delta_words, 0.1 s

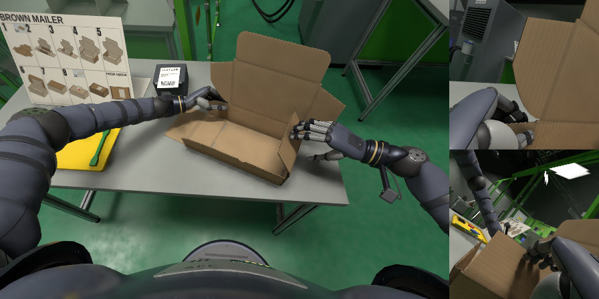R 213 458 290, -65 69 30, -62 -72 30, 87, tips 15 -4 125, 21 97 125, 4 99 125, -13 98 121, -27 96 106. L -1 511 487, 88 39 -27, -41 33 -85, 0, tips 17 -46 122, 20 -59 124, 3 -52 125, -12 -47 120, -27 -53 110. Camera 1375, 0 85 53, 100 0 0

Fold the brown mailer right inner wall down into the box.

R left 11 down 5 away 7 tipnear 1 tipright 1 open 4t500498500i500502500m500501500r500502500l499503499 L left 1 down 8 near 2 tipnear 1 tipleft 1t494472483i500523488m503515491r501502499l500500500
